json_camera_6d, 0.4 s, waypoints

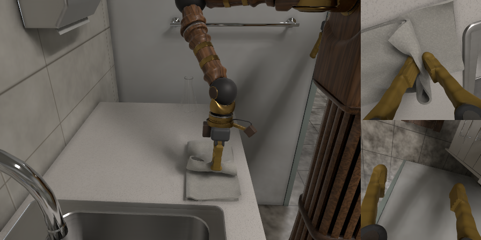R 564 -248 1050, 1 88 47, -100 -2 6, 100. L 101 124 777, -4 94 33, -6 33 -94, 7. Camera 538, -1 -88 -47
{"right": {"position": [0.564, -0.248, 1.050], "rotation": [-0.060, 0.468, -0.882, -0.998, -0.021, 0.056], "gripper": 0.100}, "left": {"position": [0.101, 0.124, 0.777], "rotation": [0.997, 0.061, -0.046, -0.063, 0.326, -0.943], "gripper": 0.007}}

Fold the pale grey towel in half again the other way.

{"right": {"position": [0.564, -0.248, 1.051], "rotation": [-0.060, 0.468, -0.882, -0.998, -0.021, 0.056], "gripper": 0.100}, "left": {"position": [0.100, 0.127, 0.774], "rotation": [0.997, 0.059, -0.044, -0.063, 0.382, -0.922], "gripper": 0.007}}
